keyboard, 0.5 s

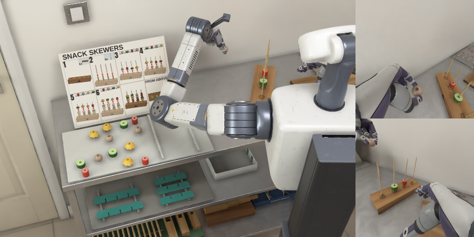R 497 1108 1365, -48 88 -2, -30 -14 94, 96, tips 15 -12 123, 21 106 124, 4 106 125, -13 107 122, -28 104 102. L 169 1019 1458, 50 87 1, 2 0 -100, 11, tips 15 -28 124, 15 -65 126, 6 -44 66, -10 -42 59, -22 -40 53. Base. Camera 1261, -1 69 72, 100 1 0

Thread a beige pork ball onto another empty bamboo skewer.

L> d82 r7 w54 e7 x11
